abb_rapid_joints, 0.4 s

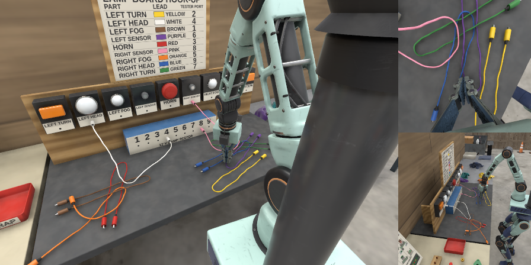R joints -6 24 -11 128 -8 20 45, 437 -59 24, 14 -13 -98, -67 -74 0, 1. Torso joints 359. Base. Camera -158 268 558, 81 -28 -52, -33 -94 -1
MoveAbsJ [-6.0,23.6,-10.7,128.5,-7.8,20.0,45.5], vmax, fine, tool0;
g_MoveTo 0.7;
Set_torso [359.0];
Set_base [0.0,0.0,0.0];

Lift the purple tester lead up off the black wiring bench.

MoveAbsJ [-4.6,14.6,-10.0,126.5,-7.6,30.4,41.2], vmax, fine, tool0;
g_MoveTo 0.0;
